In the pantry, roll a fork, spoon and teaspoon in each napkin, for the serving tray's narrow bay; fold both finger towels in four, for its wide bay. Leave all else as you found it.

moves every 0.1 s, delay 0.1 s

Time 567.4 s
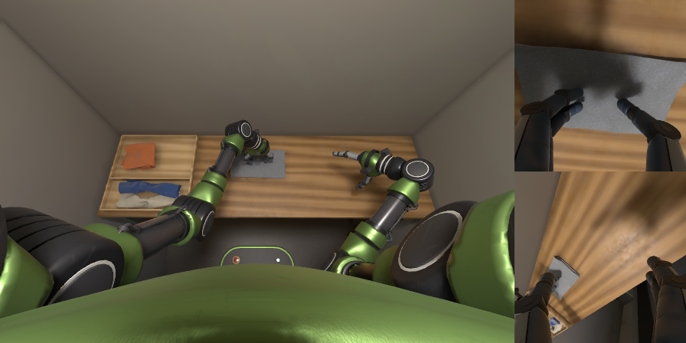C566 R586687336474593524563535430126t500424645i512574647m488574647e555654246 L502721362500600500600500499048t500533645i512468647m488468647e457647282 E500566

L500509498
L499509499
L499507499
hold
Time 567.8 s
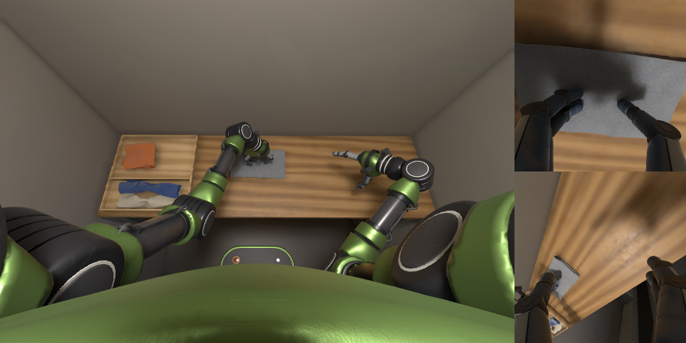C566 R586687336474593524563535430126t500424645i512574647m488574647e555654246 L502724362500600500600500499048t500533645i512468647m488468647e458647282 E500566

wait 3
L499501499
L499502499
Lm500500499
L499503499
hold
hold
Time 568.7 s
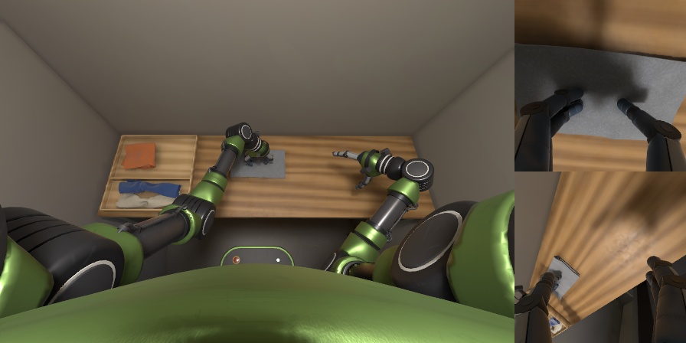C566 R586687336474593524563535430126t500424645i512574647m488574647e555654247 L502724362500600500600500499048t500533645i512468646m488468646e458647283 E500566

hold
Lt500495500i500504500m500504501
hold
Li500505500
L499503499t500495500i500505500m500505500
Lt500495500m500505500
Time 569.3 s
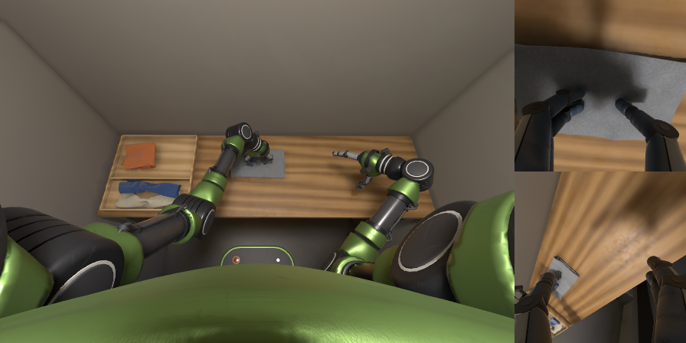C566 R586687336474593524563535430126t500424645i512574647m488574647e555654247 L502724363500600500600500499043t500530645i512471646m488470647e458647283 E500566

Lt500495500i500504500m500505500
Lt500495500i500504500m500505500
Lt500495500i500504500m500505500
Lt500495500i500504500m500505500
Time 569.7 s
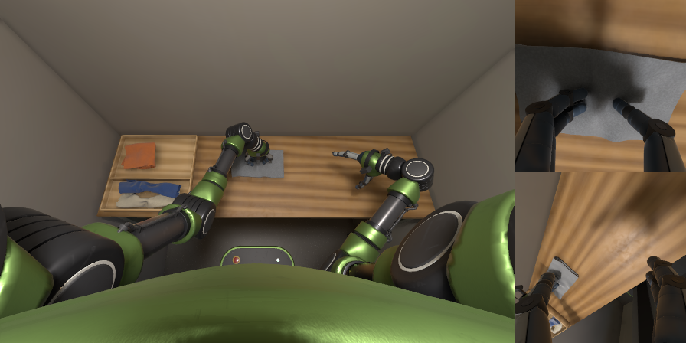C566 R586687336474593524563535430126t500424645i512574647m488574647e555654247 L502724363500600500600500499035t500526645i512474646m488474647e458647284 E500566

Lt500495500i500504500m500505500
Lt500495500i500504500m500505500
Lt500495500i500504500m500505500
Lt500495500i500504500m500505500
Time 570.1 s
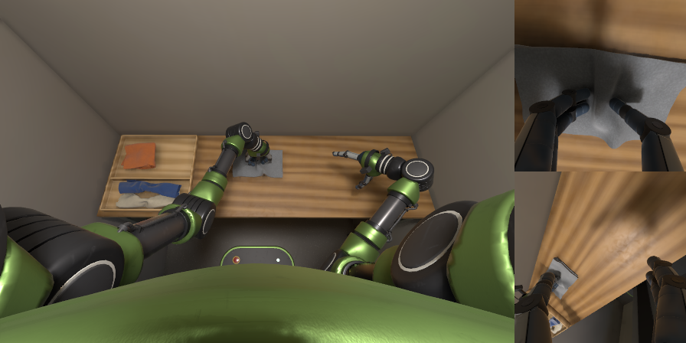C566 R586687336474593524563535430126t500424645i512574647m488574647e555654247 L502724363500600500600500499026t500521646i512478646m488478646e458647284 E500566

Lt500495500i500504500m500505500
Lt500495500i500504500m500505500
Lt500495500i500504500m500505500
Lt500495500i500504500m500505500
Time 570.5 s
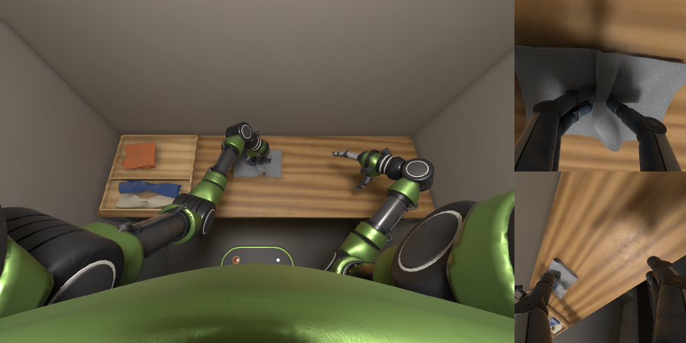C566 R586687336474593524563535430126t500424645i512574647m488574647e555654247 L502724363500600500600500499018t500517646i512482646m488482647e458647284 E500566

Lt500494500i500504500m500505500
Lt500499499i500505500m500506499
Lt500500499i500505500m500507499
Li500505500m500502499
Li500506500
L500503497499500499500i500506500
Lt500499500i500507499
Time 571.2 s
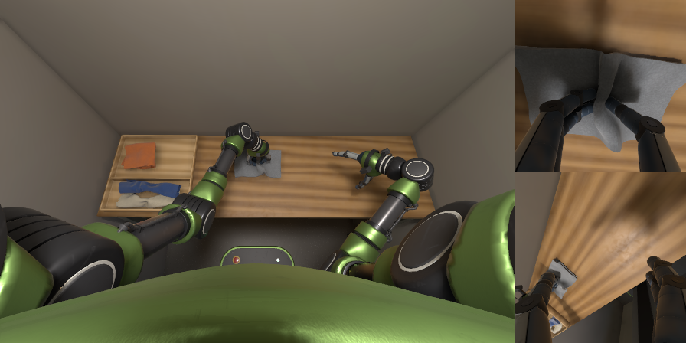C566 R586687336474593524563535430126t500424645i512574647m488574647e555654247 L502724363500600500600500499013t500516646i512487647m488485647e458647284 E500566

L500502497t500493497i500507497m500506498
L500501498t500483492i500514493m500514495
L500500498t500474486i500521489m500521491
L500497498t500475486i500521489m500521491
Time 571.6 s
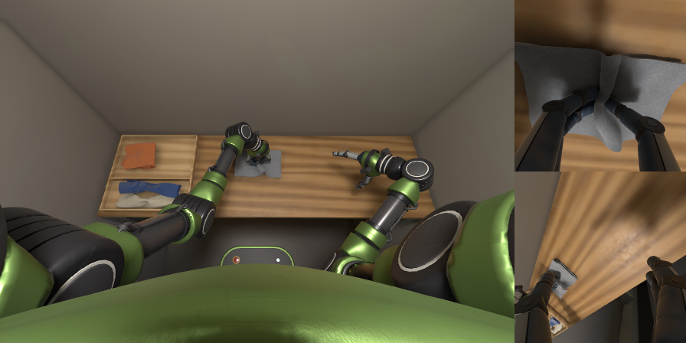C566 R586687336474593524563535430126t500424645i512574647m488574647e555654247 L502724363500600500600500499008t500513644i512490646m488487646e458647284 E500566

L499494498i500520490
L499492498
L499489498
L499485499
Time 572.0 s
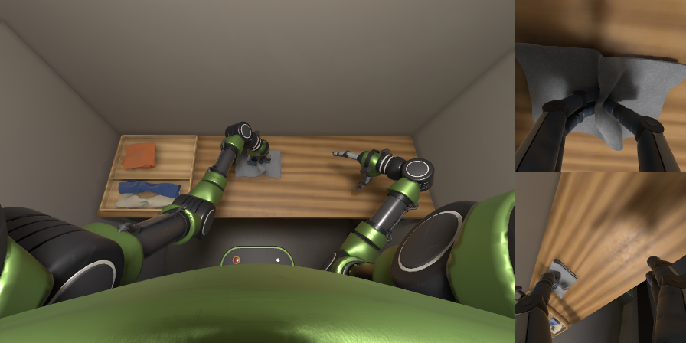C566 R586687336474593524563535430126t500424645i512574647m488574647e555654246 L502723362500600499600500499004t500511643i512491646m488489645e457647283 E500566

L499483499
L499479499
L499477499
L499473500
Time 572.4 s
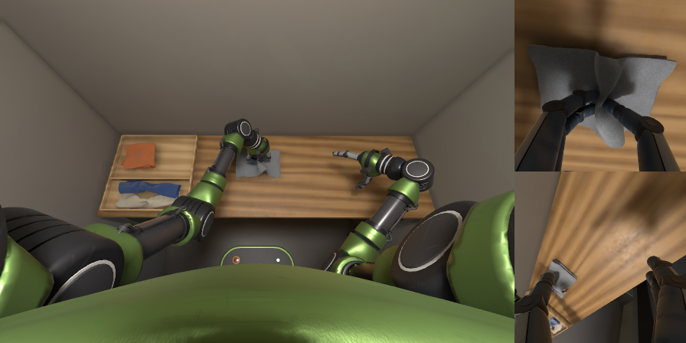C566 R586687336474593524563535430126t500424645i512574647m488574647e555654246 L502718362501600499600499499004t500511643i512491646m488489645e457647282 E500566

L499472500
L499469500
L499468499
L497465499
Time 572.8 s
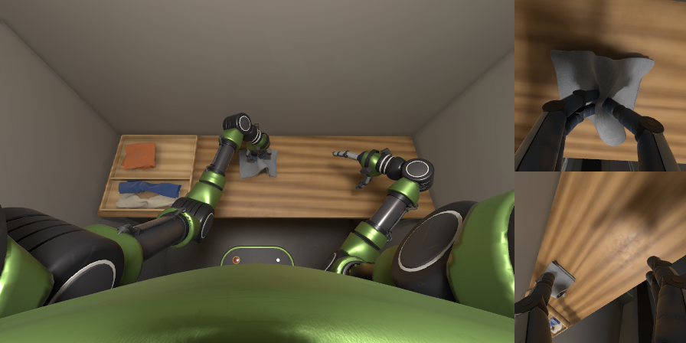C566 R586687336473593524562535430126t500424645i512574647m488574647e555654246 L502710362501600500600499499004t500511643i512491646m488489645e457648281 E500566

L495464499
L494463499
L493463500
L493466500
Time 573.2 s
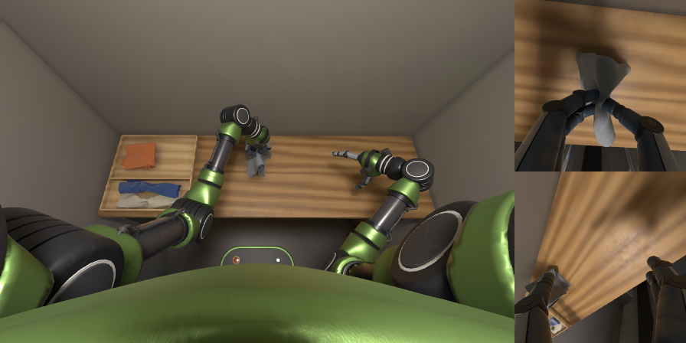C566 R586687336473593524562535430126t500424645i512574647m488574647e555654246 L501699362501600500600499499004t500511643i512491646m488490645e456648280 E500566

L493470500
L494476499
L496481499
L497488499
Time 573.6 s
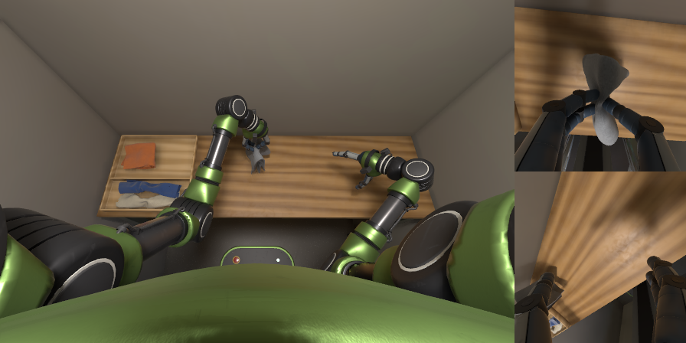C566 R586687336473593524562535430126t500424645i512574647m488574647e555654246 L499689363501600500600499499004t500511643i512491646m488490645e456648281 E500566

hold
hold
hold
hold
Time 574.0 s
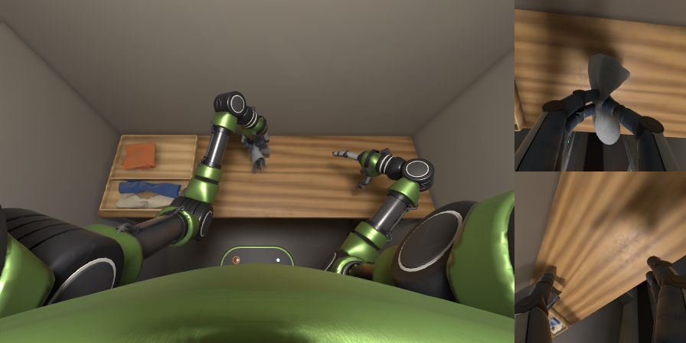C566 R586687336474593524563535430126t500424645i512574647m488574647e555654246 L499686363501600499600499499004t500511643i512491646m488490645e456647282 E500566

hold
hold
hold
hold
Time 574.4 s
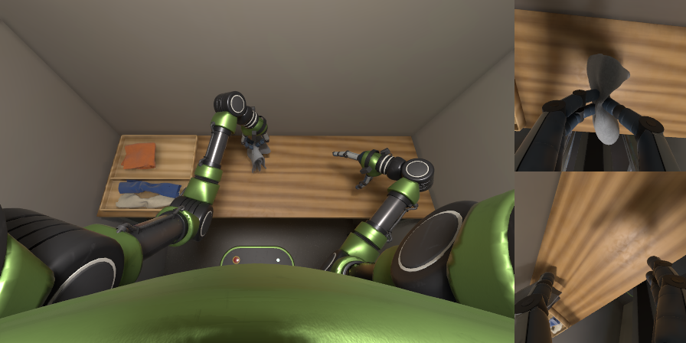C566 R586687336474593524563535430126t500424645i512574647m488574647e555654246 L499686363500600499600500499004t500511643i512491646m488490645e456647282 E500566

hold
hold
hold
hold
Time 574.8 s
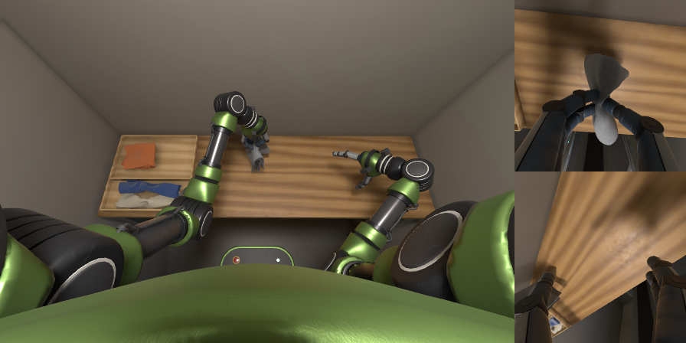C566 R586687336474593524563535430126t500424645i512574647m488574647e555654246 L499686363500600499600500499004t500511643i512491646m488490645e456647282 E500566

hold
hold
hold
hold
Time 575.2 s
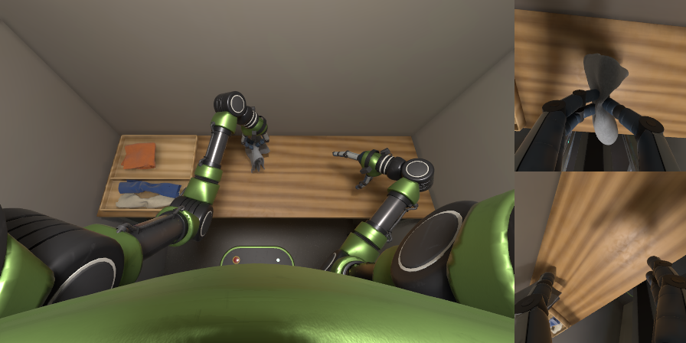C566 R586687336474593524563535430126t500424645i512574647m488574647e555654246 L499686363500600499600500499004t500511643i512491646m488490645e456647282 E500566

hold
hold
hold
hold
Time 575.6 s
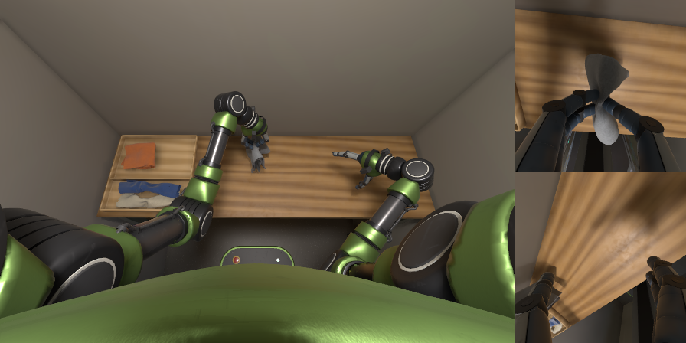C566 R586687336474593524563535430126t500424645i512574647m488574647e555654246 L499687363500600499600500499004t500511643i512491646m488490645e456647282 E500566

hold
B500506500
B500518500
L498499499 B500534500
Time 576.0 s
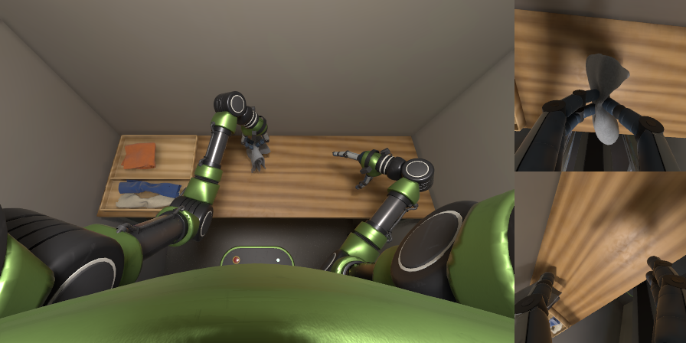C566 R585687336473593524562536430126t500424645i512574647m488574647e554654246 L498686363500600499600500499004t500511643i512491646m488490645e455647282 E500566

B500547500
B500557501
B500562501
R499499499 B500563501
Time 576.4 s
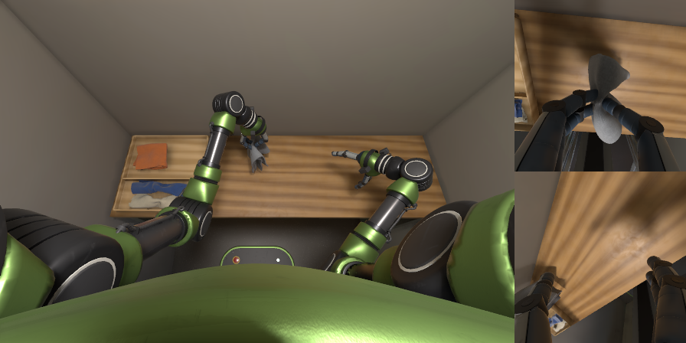C567 R579688333473593524563536431126t500424645i512574647m488574647e548655243 L491687359500600499600500499004t500511643i512491646m488490645e449648278 E500566

B500558500
B500549500
B500537500
B500523500
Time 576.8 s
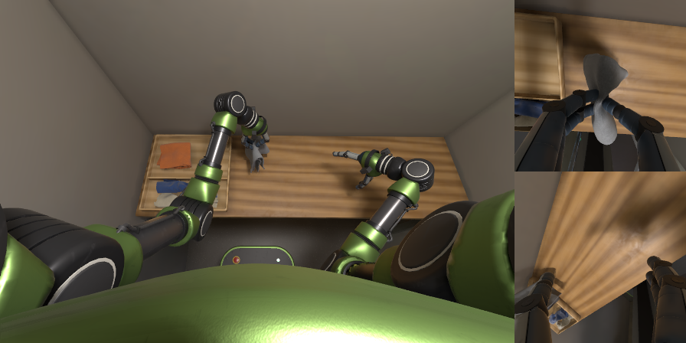C567 R585687333474594524563535431126t500424645i512574647m488574647e557655244 L498687359501600499600499499004t500511643i512491646m488490645e457648278 E500566

hold
hold
hold
hold
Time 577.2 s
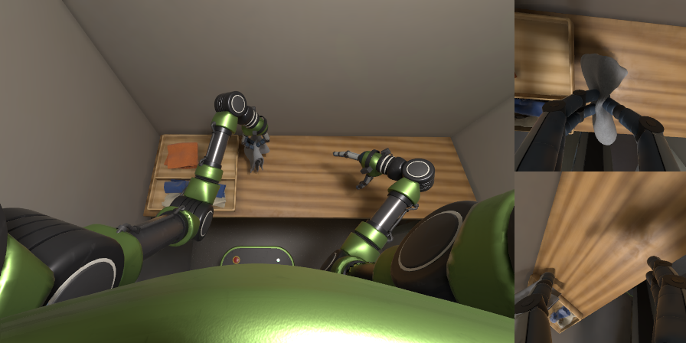C566 R590690335474594524563535431126t500424645i512574647m488574647e561658246 L503690362501600499600499499004t500511643i512491646m488490645e462651281 E500566

hold
hold
hold
hold
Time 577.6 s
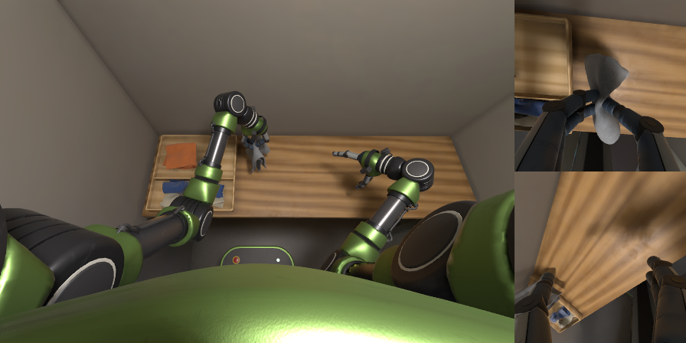C566 R585686336473593524563536431126t500424645i512574647m488574647e555654246 L498686362500600499600500499004t500511643i512491646m488490645e456647281 E500566

hold
hold
hold
hold
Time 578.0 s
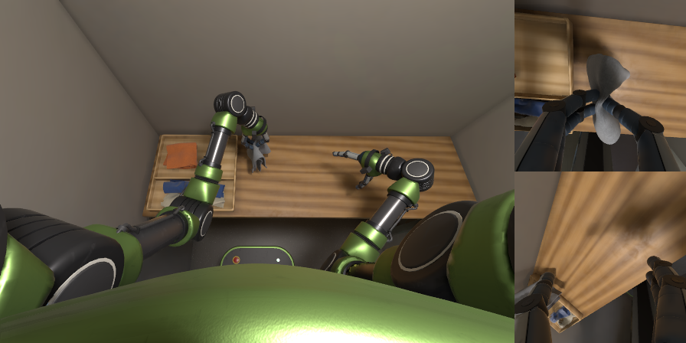C567 R589691328474593524562535430126t500424645i512574647m488574647e557658239 L502690355500600499600500498004t500511643i512491646m488490645e458651275 E500566

L494499500501500499500
L489498501501500497500
L482497503502500495500
L477496505503500493500
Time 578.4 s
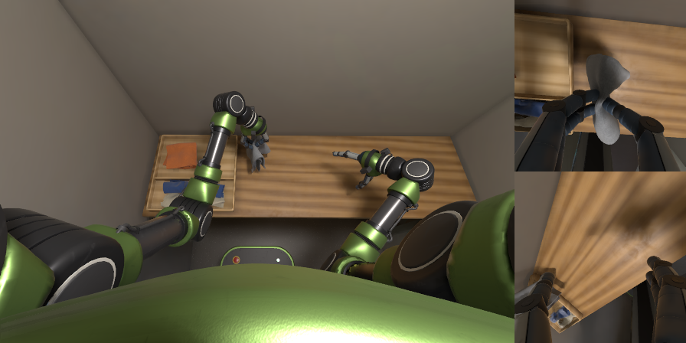C567 R588691328474593524562535430126t500424645i512574647m488574647e557658239 L500690356501600500600499498004t500511643i512491646m488490645e458651275 E500566

L474496507503500492500
L472496508504500492500
L471496508503500492500
L471497507503500492500
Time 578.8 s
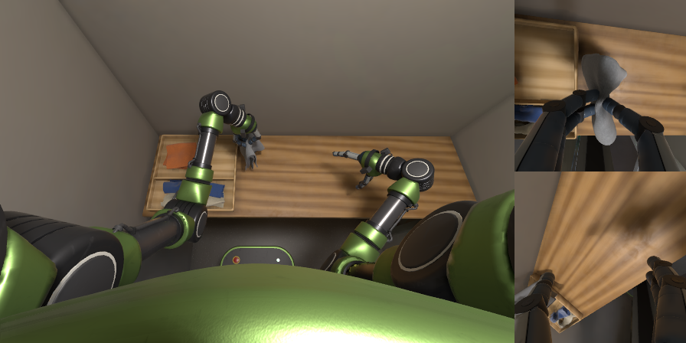C567 R588691328474593524562535430126t500424645i512574647m488574647e557658239 L493689358509600503600491498004t500511643i512491645m488490645e454652273 E500566

L471499506503500492500
L472501505503500491500
L472503504502500491500m500517492
L471505504502500490500
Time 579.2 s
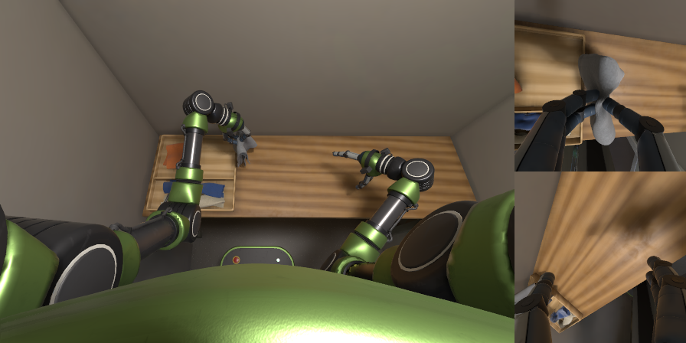C567 R588691328474593524562535430126t500424645i512574647m488574647e557658239 L485689360518598506598482497004t500511643i512491645m488490645e450653273 E500566

L471506503501500490500
L472506502501501490500
L476505501501501492500
L480504500501501493500
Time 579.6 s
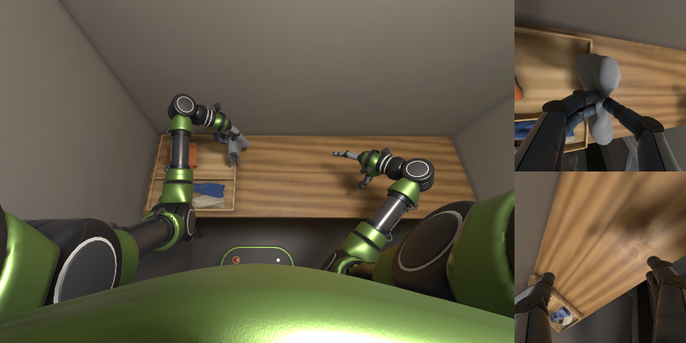C567 R588691328474593524562535430126t500424645i512574647m488574647e557658239 L476691362528596507596472497004t500511643i512491645m488490645e447653272 E500566

L487502499
hold
hold
hold
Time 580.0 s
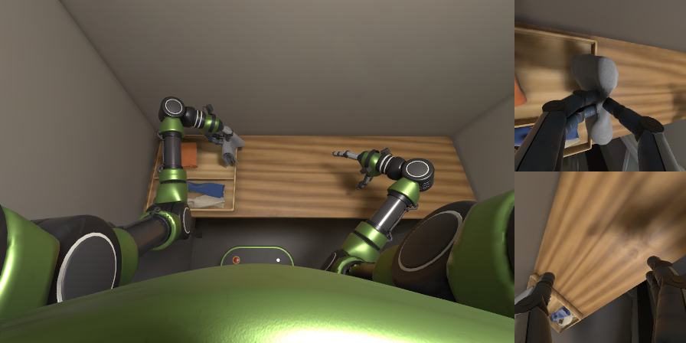C567 R588691328474593524562535430126t500424645i512574647m488574647e557658239 L472692362534594508594466496004t500511643i512491645m488490645e445653273 E500566

hold
hold
hold
hold
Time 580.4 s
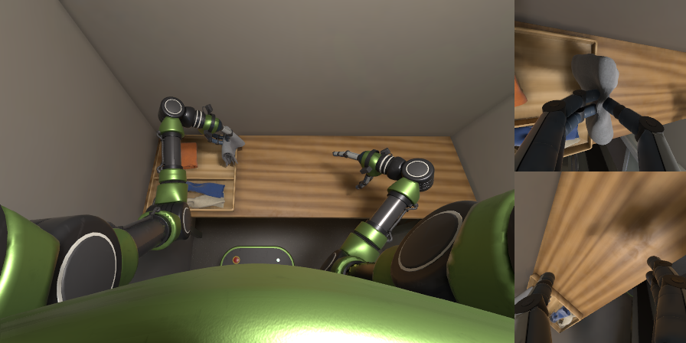C567 R588691328474593524562535430126t500424645i512574647m488574647e557658239 L471692362534594508594466496004t500511643i512491645m488490645e444653273 E500566

hold
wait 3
L500503499500500499500
L500507499500500498500
L499513499500500497500
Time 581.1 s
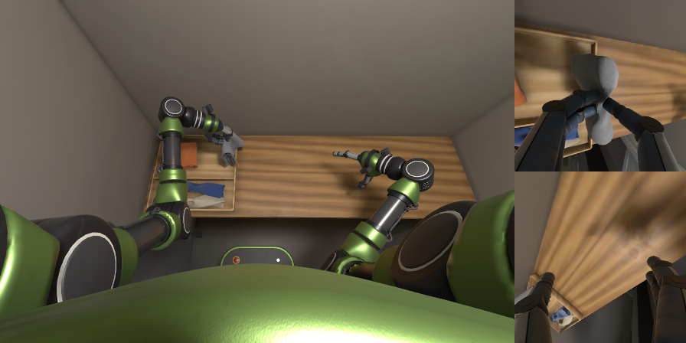C567 R588691328474593524562535430126t500424645i512574647m488574647e557658239 L471692362534594508594466496004t500511643i512491645m488490645e445653273 E500566

L498516500500500496500
L497519500500500496500
L496520501501500495500
L493519500
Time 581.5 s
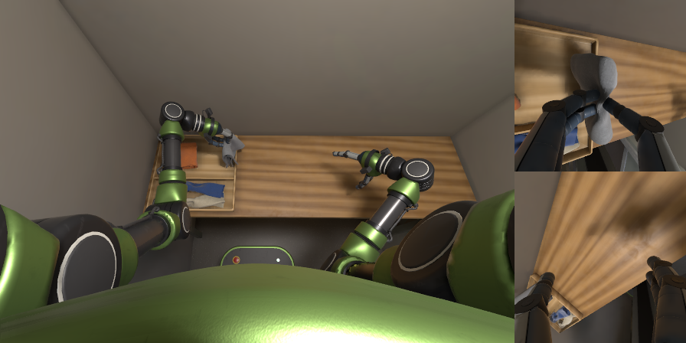C567 R588691328474593524562535430126t500424645i512574647m488574647e557658239 L471697362538592508592462496004t500511643i512491645m488490645e444653273 E500566

L489517500500500496500
L485513499
L481511499500500498500
L480510499500501498500
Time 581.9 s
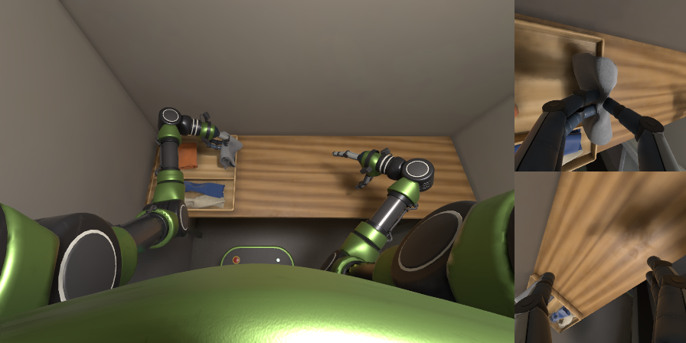C567 R588691328474593524562535430126t500424645i512574647m488574647e557658239 L468703363542591508591459496004t500511643i512491645m488490645e443652274 E500566

L480510499
L481511499500501498500
L481511499
L482512499
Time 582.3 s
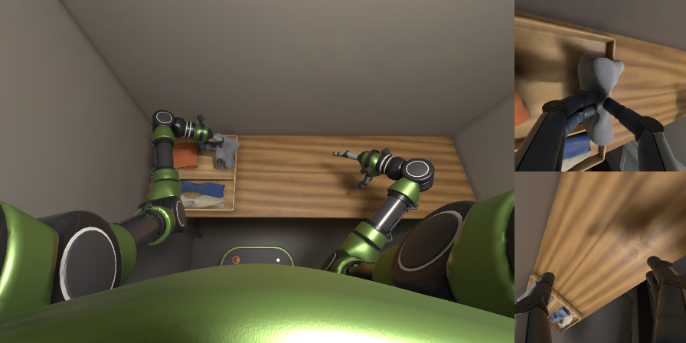C567 R588691328474593524562535430126t500424645i512574647m488574647e557658239 L462706363543590507590457495004t500511643i512491645m488490645e440651276 E500566

L482513499499500499500
L482513498
L482513498499500499500
L483513498499500499500
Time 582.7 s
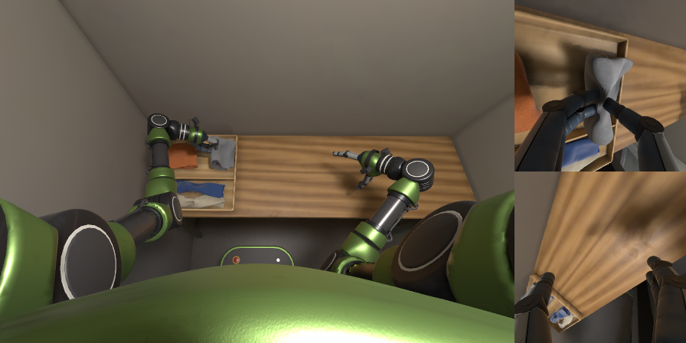C567 R588691328474593524562535430126t500424645i512574647m488574647e557658239 L456710363545589507590456496004t500511643i512491645m488490645e438650278 E500566

L483513499
L484514500499500499500
L484515500499500499500
L485516499499500499500
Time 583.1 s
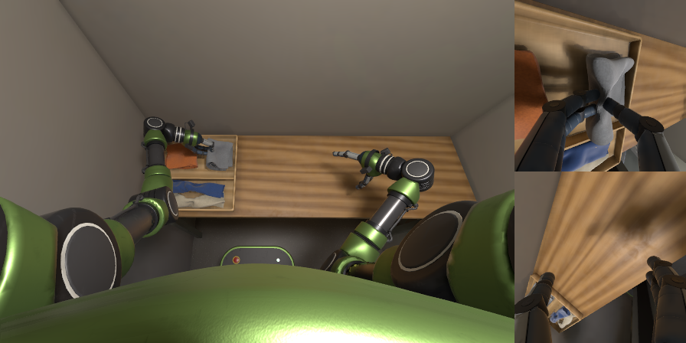C567 R588691328474593524562535430126t500424645i512574647m488574647e557658239 L451715363546589506589455496004t500511643i512491645m488490645e435648281 E500566

L485516499499500499500
L488514498
L490510499
L494506499
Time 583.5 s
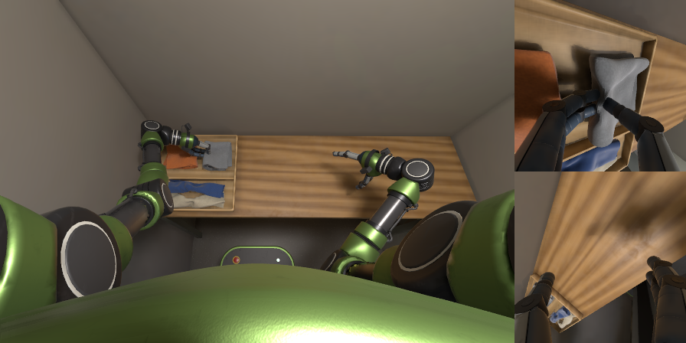C567 R588691328474593524562535430126t500424645i512574647m488574647e557658239 L447720363547588505588453497004t500511643i512492645m488490645e432646285 E500566

hold
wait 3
L499500498t500479489i500516492m500514493
L498500498t500492496i500504497m500503498
L497500499500498502500t500508501i500490501m500490501
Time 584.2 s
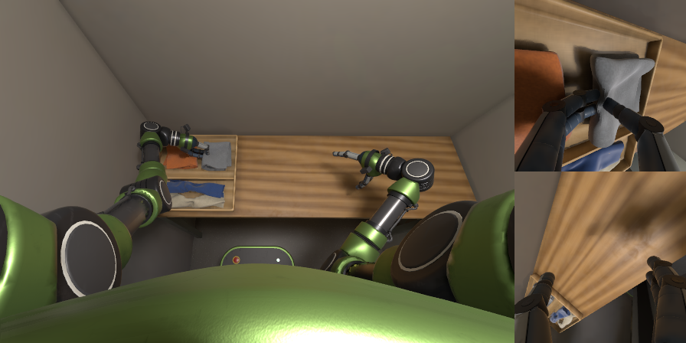C567 R588691328474593524562535430126t500424645i512574647m488574647e557658239 L445721363547588505589454497004t500511643i512491645m488490645e431645287 E500566

L496499499500497505500t500513502i500485502m500487502
L494497499501496507500t500515502i500485501m500486502
L492493499501495508500t500510501i500490500m500492501
L490490499501495508500t500503500i500497500m500497500
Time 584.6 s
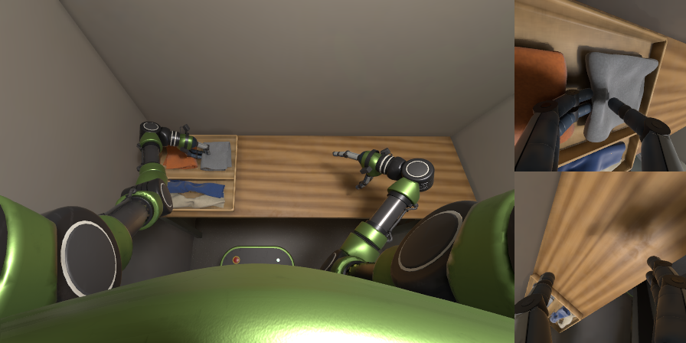C567 R588691328474593524562535430126t500424645i512574647m488574647e557658239 L444722363543590506590457499026t500522645i512479647m488479646e432646284 E500566

L488487499501494509500
L487483499501495509500t500499500
L487479499501495509500
L491473497501495508500
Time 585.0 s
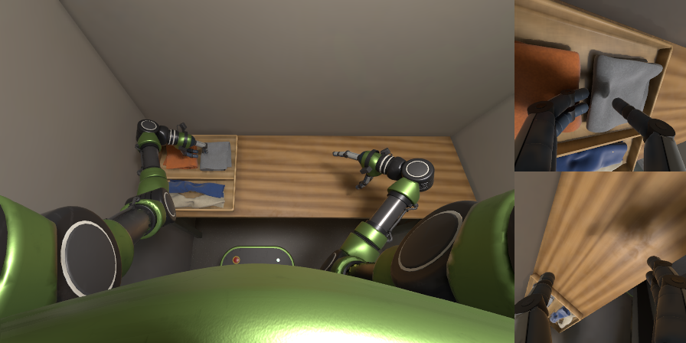C567 R588691328474593524562535430126t500424645i512574647m488574647e557658239 L440718363534594509594466504033t500526645i512476646m488476646e434649279 E500566

L496468496501495508500
L503463493501494508500
L509460491501495509500
L517457484501495509500
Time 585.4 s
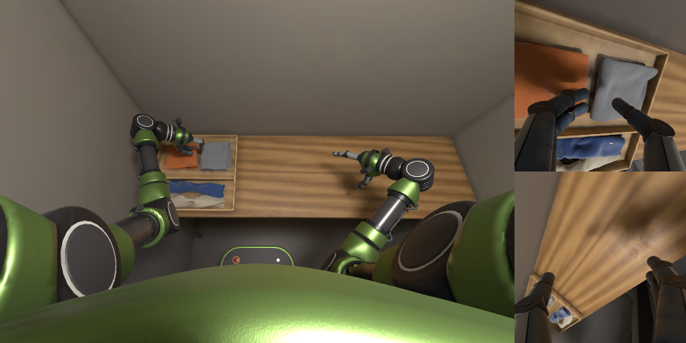C567 R588691328474593524562535430126t500424645i512574647m488574647e557658239 L438709362525596512596474509033t500525645i512476646m488476646e436652273 E500566

L522458480501495508500
L518468482501496506500
hold
hold
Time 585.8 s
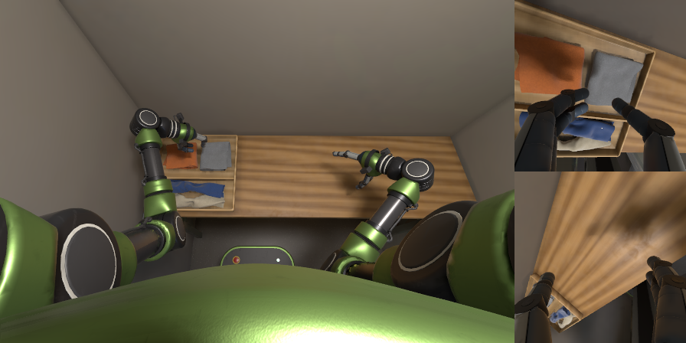C567 R588691328474593524562535430126t500424645i512574647m488574647e557658239 L443697357515598514598483514033t500525645i512476646m488476646e441655265 E500566

hold
hold
hold
L500499499
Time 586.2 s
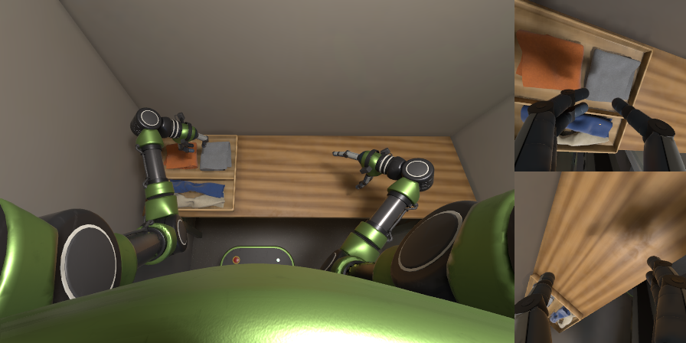C567 R588691328474593524562535430126t500424645i512574647m488574647e557658239 L444695357514598514598484515033t500525645i512476646m488476646e442655264 E500566

L500498498t500505500i500495500m500495500
L498496495500497500500t500513500i500487500m500487500
L496493491500493500500t500521500i500479500m500479500
L492488485501488500500t500525500i500474500m500474500
